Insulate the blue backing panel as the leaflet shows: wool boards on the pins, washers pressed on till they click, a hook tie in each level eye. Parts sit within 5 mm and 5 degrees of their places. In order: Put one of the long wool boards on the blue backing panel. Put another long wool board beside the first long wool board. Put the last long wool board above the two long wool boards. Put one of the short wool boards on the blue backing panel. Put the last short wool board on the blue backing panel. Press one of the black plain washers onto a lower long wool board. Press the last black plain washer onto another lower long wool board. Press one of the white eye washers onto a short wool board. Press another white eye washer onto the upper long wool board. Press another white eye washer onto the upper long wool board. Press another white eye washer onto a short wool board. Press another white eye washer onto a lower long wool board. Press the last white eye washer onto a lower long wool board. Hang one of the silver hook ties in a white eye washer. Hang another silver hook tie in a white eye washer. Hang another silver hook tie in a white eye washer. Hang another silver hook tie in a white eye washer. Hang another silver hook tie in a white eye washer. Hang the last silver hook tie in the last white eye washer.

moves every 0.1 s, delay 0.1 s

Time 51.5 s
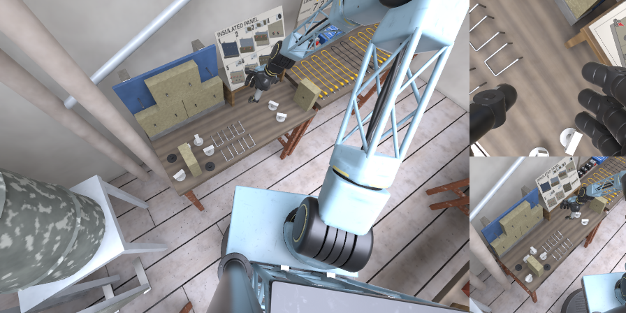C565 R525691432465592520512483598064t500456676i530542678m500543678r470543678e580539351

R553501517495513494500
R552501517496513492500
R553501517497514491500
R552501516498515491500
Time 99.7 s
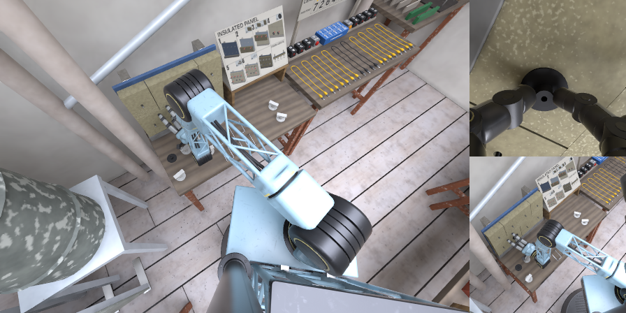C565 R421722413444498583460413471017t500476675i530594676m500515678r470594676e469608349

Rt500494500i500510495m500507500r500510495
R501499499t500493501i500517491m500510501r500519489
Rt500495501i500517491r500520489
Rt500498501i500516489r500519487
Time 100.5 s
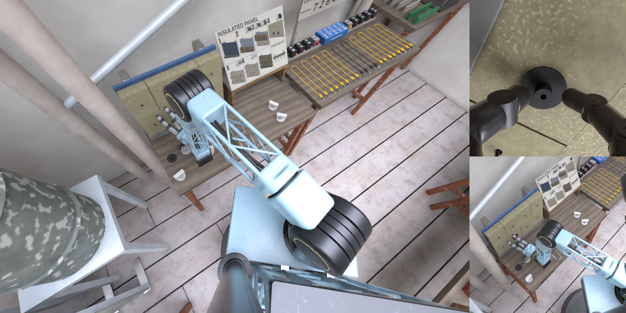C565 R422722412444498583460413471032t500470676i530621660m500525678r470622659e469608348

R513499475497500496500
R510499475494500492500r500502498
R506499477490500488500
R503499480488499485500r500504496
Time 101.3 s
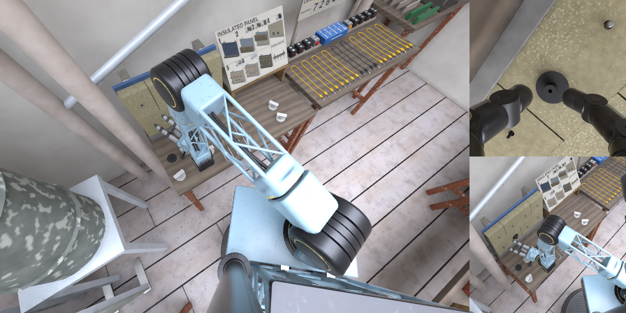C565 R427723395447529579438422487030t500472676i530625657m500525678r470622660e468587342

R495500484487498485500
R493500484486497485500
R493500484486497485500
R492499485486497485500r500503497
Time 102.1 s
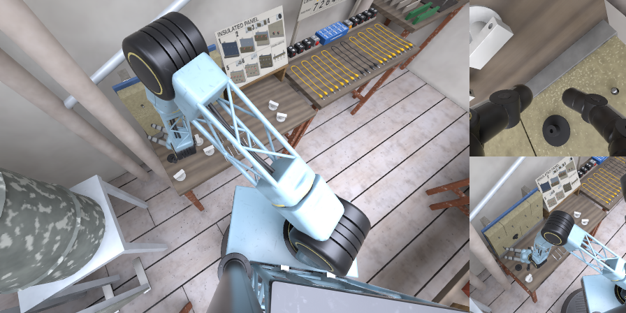C565 R422725382462573556412453503030t500472676i530625657m500525678r470620661e470561328

R489502486485495486500
R490502486485495487500r500503497
R490502487485495487500
R490503487485495487500r500503497
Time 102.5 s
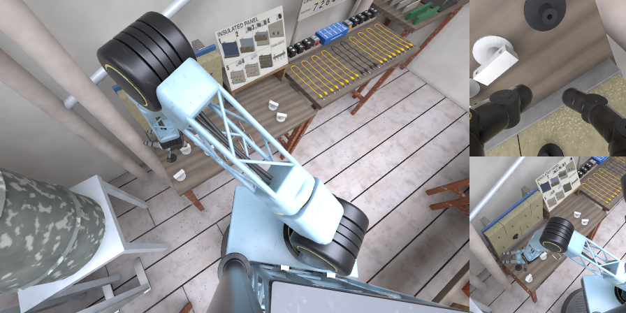C565 R418726376475589538404471504030t500472676i530625657m500525678r470619662e465557317

R489505487485494488500r500507494
R490507488485494488500
R492509489485495489500
R492511489486495489500
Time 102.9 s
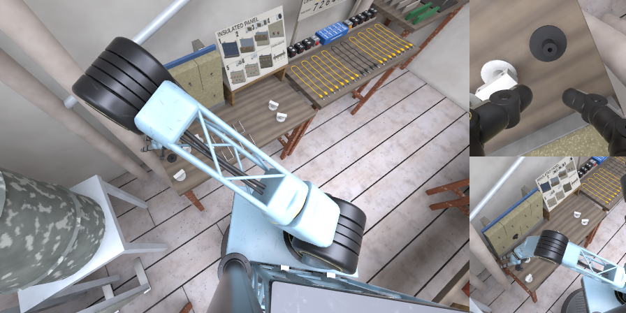C565 R414728370488598517401488500030t500472676i530625657m500525678r470621660e457561308

R493515491489496492500
R495517493493497495500
R498512496496499498500
hold
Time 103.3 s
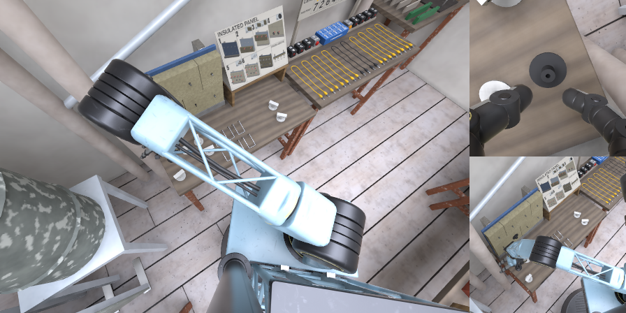C565 R411734365500600501400500495030t500472676i530625657m500525678r470625657e453571309

hold
R501500500500500500500
hold
R500507500
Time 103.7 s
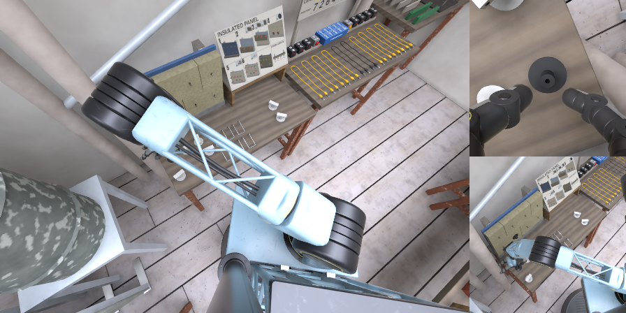C565 R411735365500600500400500495030t500472676i530625657m500525678r470625657e452572310

R501517501
R501526501t500503500m500498500e493521505
R500527501t500505499i500498502m500492498r500499501
R500520500t500501500i500501500m500499500r500500499
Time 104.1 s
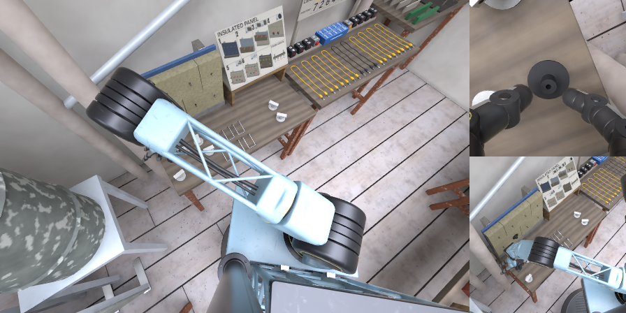C565 R412741365501600500400501495030t500472676i530625657m500525678r470625657e451577311

R501509500t500502499i500499500m500496499r500499500
R501502500t500500501i500500499m500502501r500501499
Ri500501499r500505496
Rt500502501i500503497m500499501r500504496
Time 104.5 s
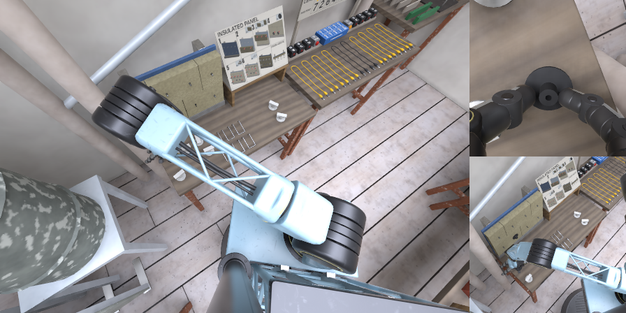C565 R411746365500600500400500495023t500475675i530621660m500521677r470620661e450581312

Rt500505500m500496500r500503497
Rt500506500m500495500
Rt500506500m500495500
Rt500505500m500495500
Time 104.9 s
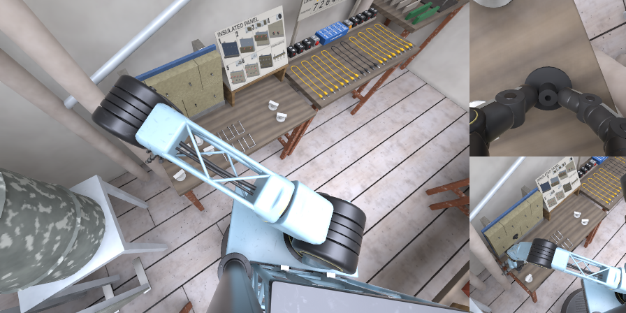C565 R411746366500600500400500495018t500478676i530620661m500519678r470624657e450581312

Rt500504498m500493497r500499501
Rt500511495i500501499m500482492r500494505
R500500500t500518491i500497502m500471485r500493506
Rt500520491i500494505m500470485r500492506
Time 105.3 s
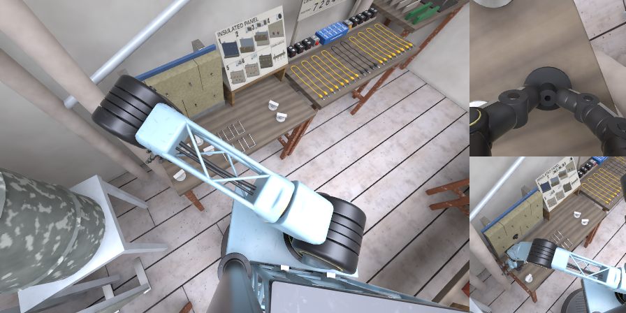C565 R412746365500600500400500495013t500481676i530619662m500517678r470622659e450581312

Rt500520491i500493505m500470485r500492506
Ri500496503r500492506
Ri500496502r500492505
Ri500496503r500492505
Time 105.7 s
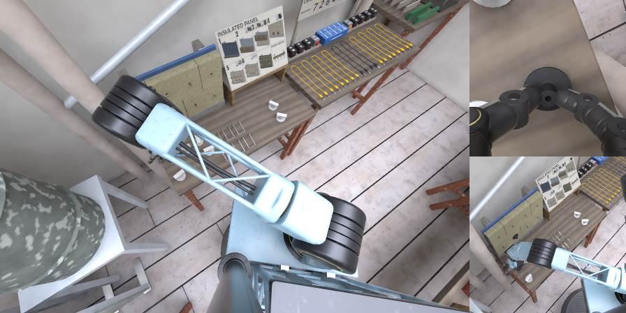C565 R411746366500600500400500495012t500482675i530611668m500517677r470612667e450581312

R500497500r500492505
R501486500i500495503r500492505
R502474501502501501500i500499500r500492505
R506469504506502504500r500492504
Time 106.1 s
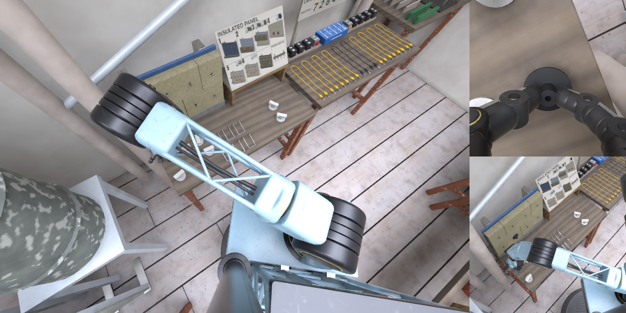C565 R412743366500600500400500495012t500482675i530605672m500517677r470603672e450580312

R510471508510504507500i500498501
R516475512513505509500i500494503
R519478515514506510500r500497501
R522482518515506511500
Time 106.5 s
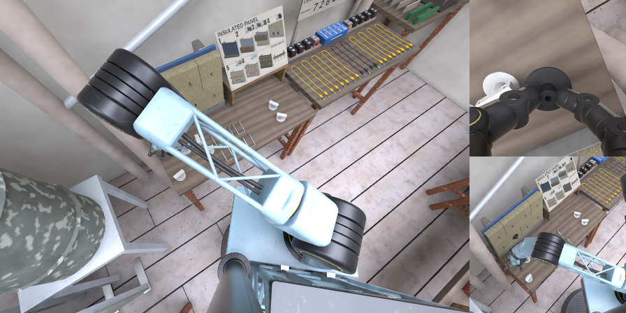C565 R416732370490598515400490500012t500482675i530602673m500517677r470596676e456566310

R524485520515506512500i500496502
R526489521515506512500i500496502
R526491521515506512500
R525492521515505513500
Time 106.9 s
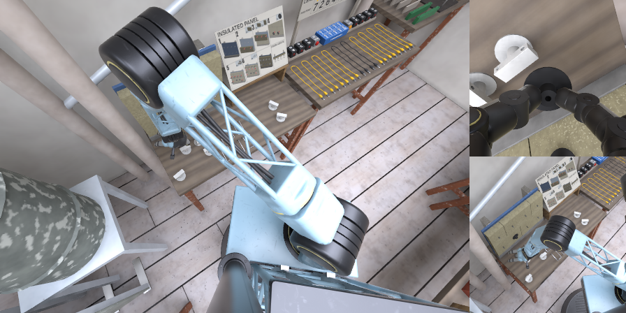C565 R425726378477590536404473505012t500482675i530598675m500517677r470594676e467556319

R525494521514505513500i500498501
R526495522514505514500
R525497522514505514500
R525498522514504515500
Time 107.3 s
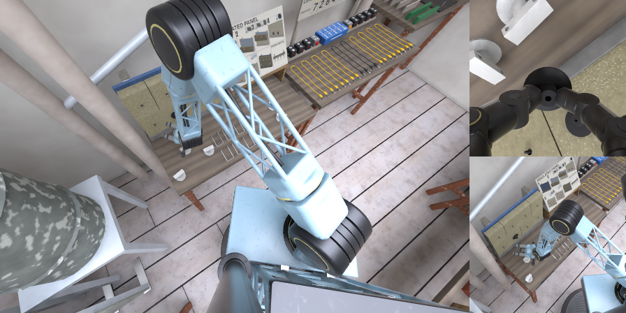C565 R435723387465576555411455505012t500482675i530596676m500517677r470594676e481556336

R525499523514504515500
R526500524514503515500
R524500524514503515500
R524500524514503516500
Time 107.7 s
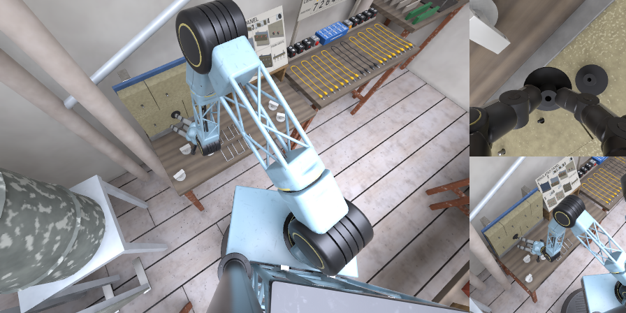C565 R445721397455556570422438499012t500482675i530596676m500517677r470594676e489566349

R524500525514503516500
R523500526514502516500
R522500527514502516500
R520501528514501516500
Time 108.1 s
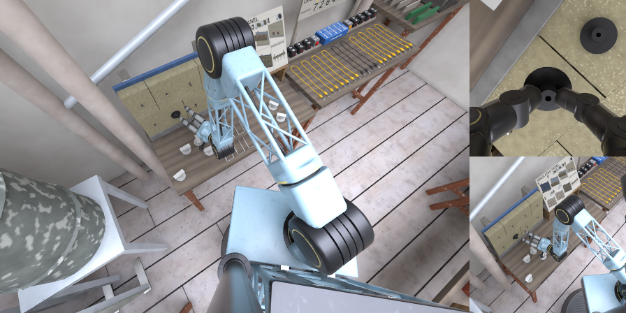C565 R454719407449532580437423490012t500482675i530596676m500517677r470594676e494580360

R518501529513501515500
R515501530512500514500
R510501529510500512500
R502501526507500508500
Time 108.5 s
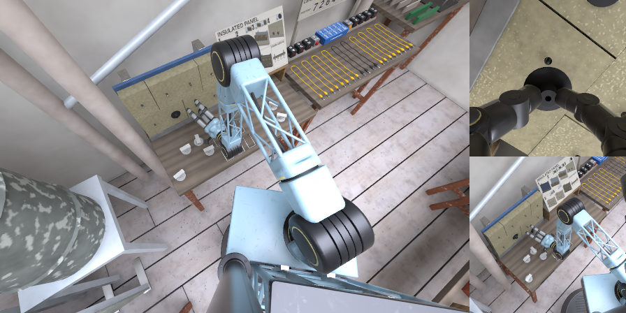C565 R460719419446507584453415477012t500482675i530596676m500517677r470594676e501596369

R496501522504500504500
R496500513502500502500
R499501505
hold
